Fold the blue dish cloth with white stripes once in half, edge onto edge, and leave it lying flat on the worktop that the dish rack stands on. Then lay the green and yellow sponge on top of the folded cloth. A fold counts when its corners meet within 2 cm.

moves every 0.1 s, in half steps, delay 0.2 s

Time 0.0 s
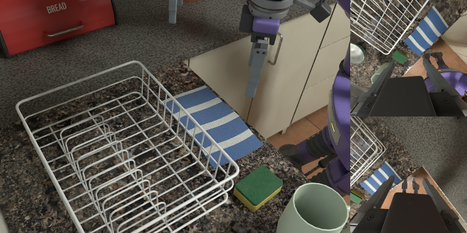C546 R503632472500600500520500598080e596602492 L538618390500600500519500598080e635572420

hold
R506506489500494500500
R514514471500484500500
R524522453500474500500
R530530442500468500500
R534534435500464500500
R534536435500464500500
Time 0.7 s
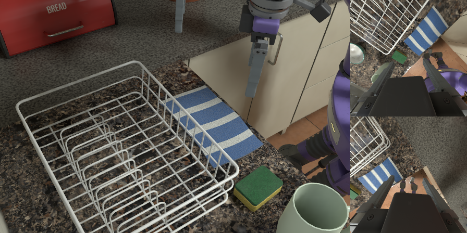C546 R507636463500600500503500600080e604594490 L538618390500600500519500598080e635572420

R533538433500464500500
R533538433500464500500
R535542432500462500500
R535546432500462500500
R535554432498466499500
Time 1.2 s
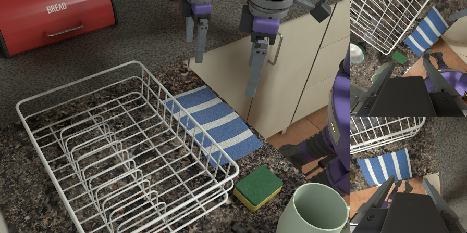C546 R516647445499600500469499595080e612589487 L538618390500600500519500598080e635572420

R533562431499468497500
R532570435501470498500
R531576439500474500500
R528570448500480500500
R521556461500484500500
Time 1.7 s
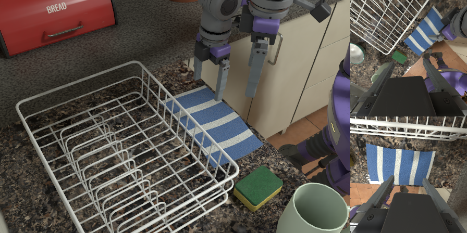C546 R525664427500600500443500582080e613589482 L538618390500600500519500598080e635572420

R512534477500490500500
R503514491
hold
hold
R500502500
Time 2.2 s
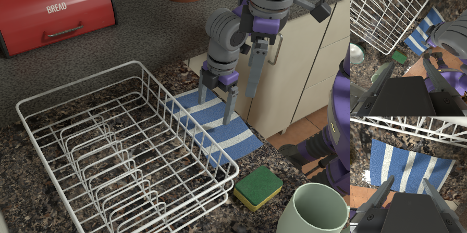C546 R528673422500600500436499577080e613590479 L538618390500600500519500598080e635572420

R499514502
R497526503
R497534503
R497534501
R500528500
R500520500500502500489
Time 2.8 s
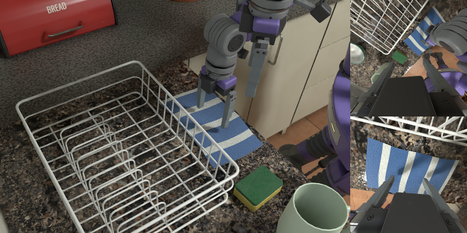C546 R528678422500600500436500577080e611592479 L538618390500600500519500598080e635572420

R498510499
R498504499500500500490
R496504499500500500490
R497504497500500500490
R497504497500500500490
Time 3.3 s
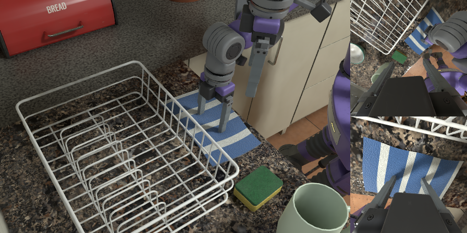C546 R528682422500600500437500578070e611592478 L538618390500600500519500598080e635572420

R497504497500500500490
R497504497500500500490
R496504499500500500490
R496504499500500500490
R496504499500500500490
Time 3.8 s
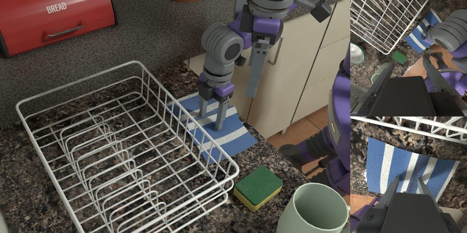C546 R527682421500600500437500578044e610593478 L538618390500600500519500598080e635572420

R497504497500500500490
R497504497500500500490
R497504497500500500490
R497504497500500500490
R496504499500500500490
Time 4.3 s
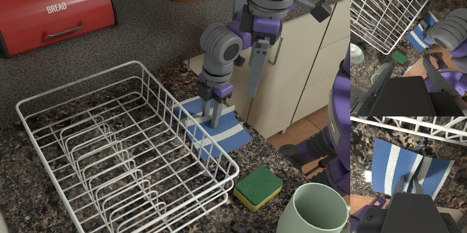C546 R527682421500600500437500578021e610594477 L538618390500600500519500598080e635572420

R498504499500500500494
R498504499500500500494
hold
hold
hold
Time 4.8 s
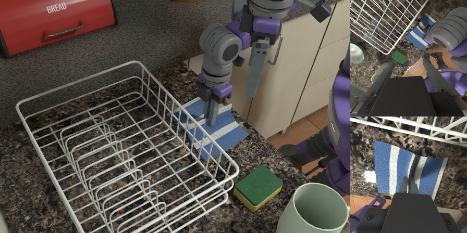C546 R526682421500600500437500578007e609594477 L538618390500600500519500598080e635572420

hold
R501488498494502498500
R502470494489504494500
R503450492487506489500
R505436491482508486500
R509434486476510484500
R510436482474510483500
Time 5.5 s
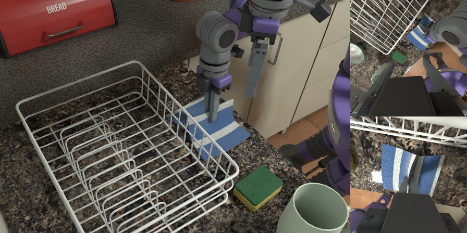C546 R527672419507599490441512580006e610593479 L538618390500600500519500598080e635572420

R511438478473510480500
R514440475469510479500
R515444473468510481500
R515446473470508482500
R514456477475506486500
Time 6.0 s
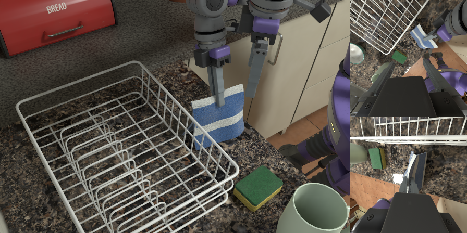C546 R530656413521591464453542577006e609592483 L538618390500600500519500598080e635572420

R509470484480506489500
R505484491
R501496498497500497500
hold
hold
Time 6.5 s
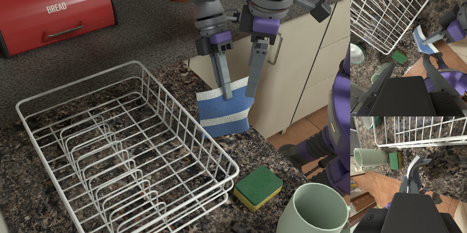C546 R533648410527583451460556572006e609591485 L538618390500600500519500598080e635572420

hold
R500500500
hold
hold
hold
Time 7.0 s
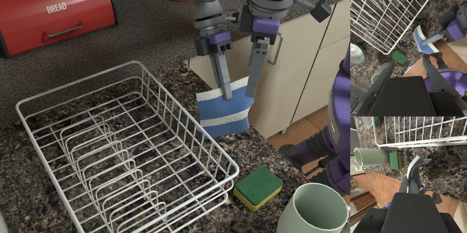C546 R532648410527583451460556572006e609591485 L538618390500600500519500598080e635572420

hold
R497512503
R495528509
R492542516
R489546520
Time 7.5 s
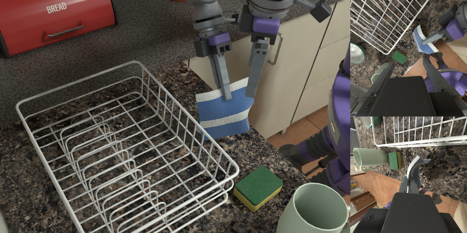C546 R532651411527583451460556572006e609592485 L538618390500600500519500598080e635572420

R486546525
R484542530
R480538535
R479536537
R478536541
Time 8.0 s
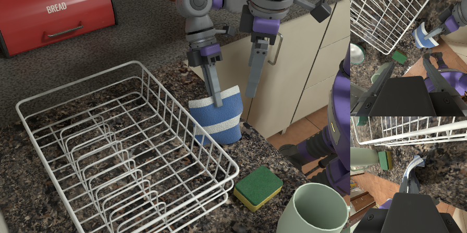C546 R528663418528583451460556572006e606593487 L538618390500600500519500598080e635572420

R478534541
R479532539
R479532537
R477532539
R477530537
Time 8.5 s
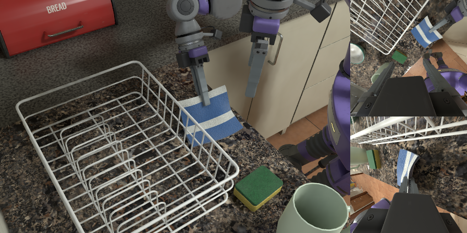C546 R522672428527583451460556572006e602597490 L538618390500600500519500598080e635572420

R483526532
R488522523
R494512513
hold
R500500500
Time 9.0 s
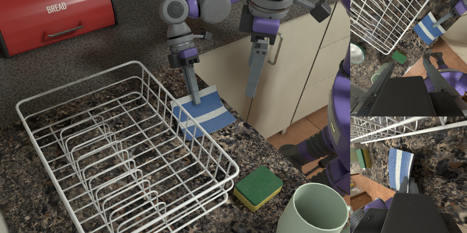C546 R518678436528583451460556572006e598600491 L538618390500600500519500598080e635572420

hold
R500500500500500500512
R497498501494500498500 L504504495500496500500
R497498503491500495514 L508510488500490500500
R496498507490500492500 L511520480500482500500
R494498511489500494500 L515528473500474500500
R490496518493500496500 L520534466500468500500
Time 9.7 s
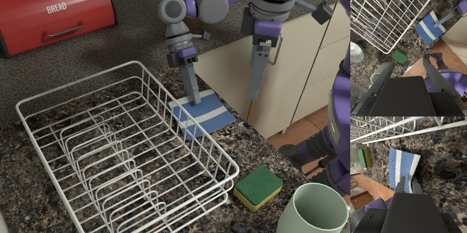C546 R518678436530580447461560570020e596602492 L539619388500600500514500599080e636572421

R487492525497500497506 L523538463500466500500
R480488534 L523540463500466500500
R475484544501500503511 L522542465500464500500
R472474552509500505500 L520546466500464500500
R471466556518500510508 L519550468498466499500
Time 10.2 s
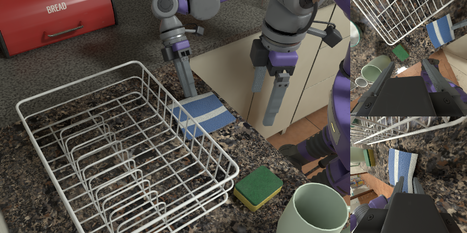C546 R514676443532577444463564567033e594605496 L545629379500600500484500599080e639571422

R470462553525500514500 L517552474498468499500
R470460551530500516507 L513556479500470500500
R474460548532500517500 L509568484501472498500
R475462544532500519508 L506580487501472498500
R476464541530500518500 L506586489500472500500
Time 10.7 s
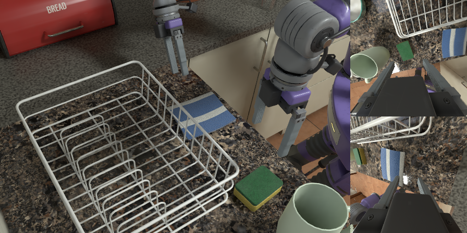C546 R506666457522589461457545578052e595603496 L549643372500600500455500589080e639571423

R478464541530500518509 L505582491500476500500
R478466541532500517500 L504566493500482500500
R479466537532502517511 L504546495500488500500
R482472530527500515500 L501524498500494500500
R486478523519500513500
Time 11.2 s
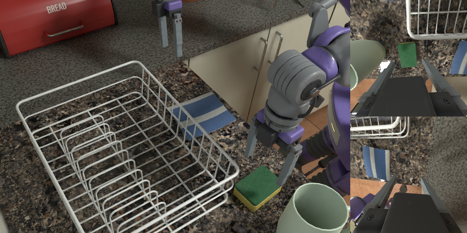C546 R500657469507599488452514586076e597600494 L551664370500600500437500578080e635572421

R494488513
hold
L500500500
hold
L500502500
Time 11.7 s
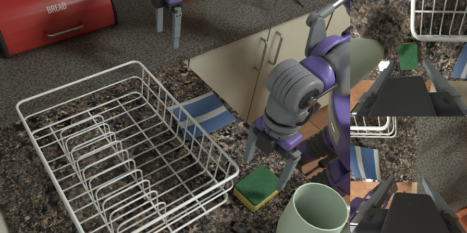C546 R497653473500600499451500587080e598599493 L551666369500600500436500577080e635572420

L500514500
L500530500
L500548500
L500560500500502500500
L499554502
L499540502
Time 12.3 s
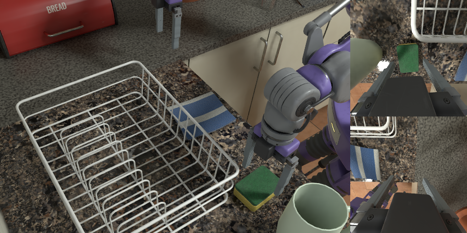C546 R497653473500600499451500587080e599599493 L551672369500600500436500577080e632572419

L500520500
hold
L500500500
L500500500500500500477
hold
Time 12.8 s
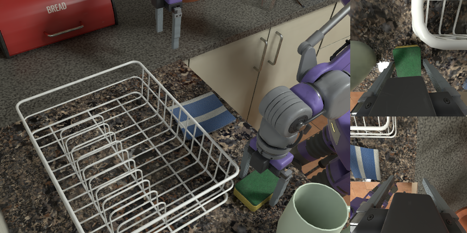C546 R497653473500600499451500587080e598599493 L551681370500600500437500578080e628572417

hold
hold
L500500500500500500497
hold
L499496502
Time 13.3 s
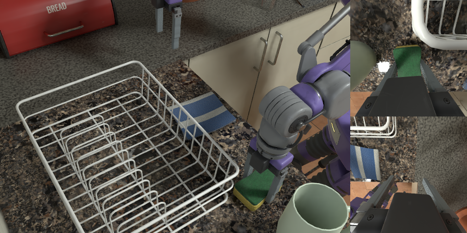C546 R497653473500600499451500587080e598599493 L550681370500600500437500578057e628572417

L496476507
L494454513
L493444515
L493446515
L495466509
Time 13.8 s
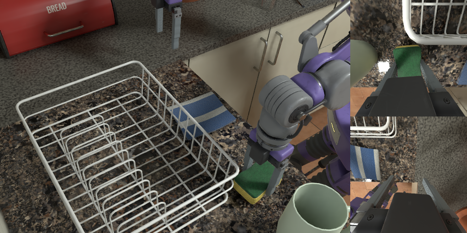C546 R497653473500600499451500587080e598599493 L549673372500600500437500578062e632572419

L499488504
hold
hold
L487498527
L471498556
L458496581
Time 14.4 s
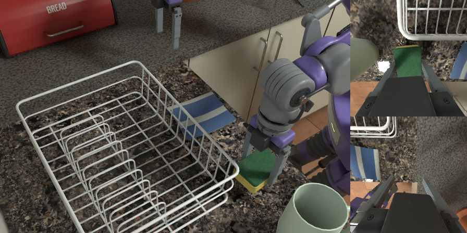C546 R497653473500600499451500587080e598599493 L549668374500600500437500577065e634572420

L454496594
L452494602
L450494601
L450496601
L450498601
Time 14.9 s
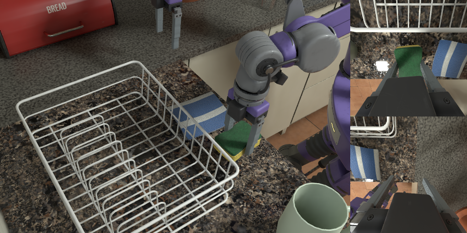C546 R497653473500600499451500587080e599599493 L537667397500600500437501578057e632572419

L453502596
L459510585
L467526569
L472540552
L484540530
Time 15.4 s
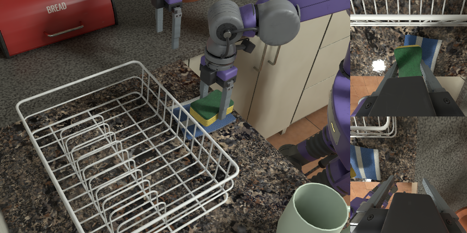C546 R497653473500600499451500587080e599599493 L525668422500600500437500577057e622574420

L493534515
L499524504
L499516502500500500523
L500510500
hold
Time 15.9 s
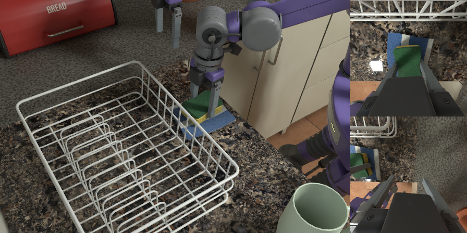C546 R497653473500600499451500587080e599599493 L522677428500600500437500577057e617576421

L500502500
hold
hold
hold
hold
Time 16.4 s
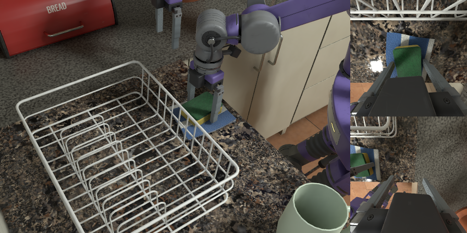C546 R497653473500600499451500587080e598599493 L522678428500600500437500577080e616576421

hold
L500474500
L500448500
R500500500502500501500 L503430497
L506422494
L514414484
L521414473
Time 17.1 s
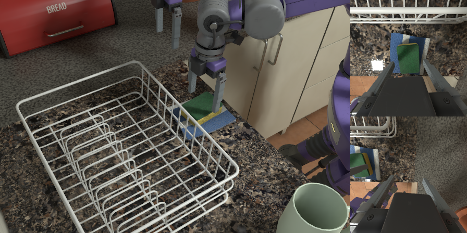C546 R497653473500600500451500587080e599599493 L522664427500600500437500577080e622574420

L521428473
L518448478
R500500500 L510472489
L503492497
hold
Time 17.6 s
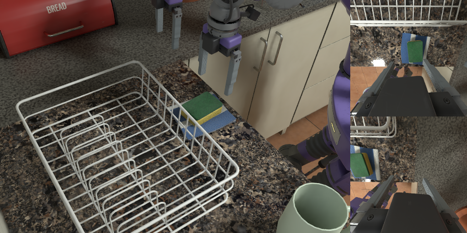C546 R497653473500600500451500587080e599599493 L527647422500600500437500577080e630572419

hold
hold
hold
hold
hold
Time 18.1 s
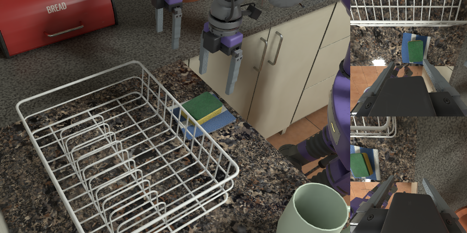C546 R497653472500600500451500587080e599599493 L527648422500600500437500577080e630572419

hold
hold
hold
hold
hold
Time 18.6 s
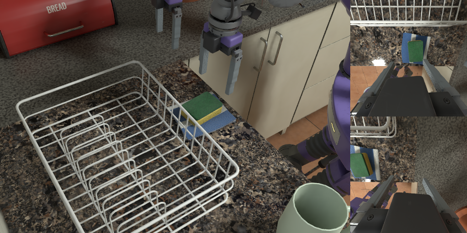C546 R497653473500600500451500587080e599599493 L527648422500600500437500577080e630572419

done
